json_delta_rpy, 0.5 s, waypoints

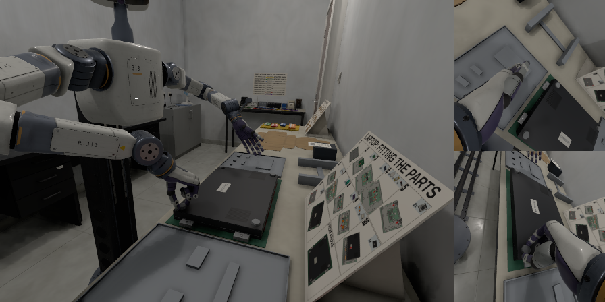R 383 -191 36, -1 1 -100, 49 87 0, 8, tips 13 30 124, 16 62 126, 6 44 70, -10 41 63, -21 40 57. L 466 256 110, 30 -81 -50, -54 -58 61, 30, tips 56 -104 74, 27 -143 97, 4 -154 102, -18 -145 97, -40 -123 85. Base. Camera 688 -690 380, -31 90 -30, 94 33 3

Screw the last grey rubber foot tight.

{"right": {"position": {"x": -0.5, "y": -0.3, "z": -0.2}, "grip": 0.14, "thumb": {"thumb_x": -8.5, "thumb_y": -2.5, "thumb_z": 0.1}, "index": {"index_x": 8.5, "index_y": 2.8, "index_z": 0.1}, "middle": {"middle_x": 0.0, "middle_y": 0.0, "middle_z": 0.1}, "ring": {"ring_x": 0.0, "ring_y": 0.0, "ring_z": -0.9}, "little": {"little_x": 0.2, "little_y": 0.0, "little_z": 0.1}}, "left": {"position": {"x": -0.1, "y": -0.1, "z": 0.1}, "thumb": {"thumb_x": 0.9, "thumb_y": 0.0, "thumb_z": -0.3}, "index": {"index_x": 0.1, "index_y": 0.0, "index_z": 0.0}, "middle": {"middle_x": 0.0, "middle_y": 0.9, "middle_z": 0.9}, "ring": {"ring_x": 0.1, "ring_y": 0.3, "ring_z": 0.3}, "little": {"little_x": 0.1, "little_y": 0.5, "little_z": 0.0}}}
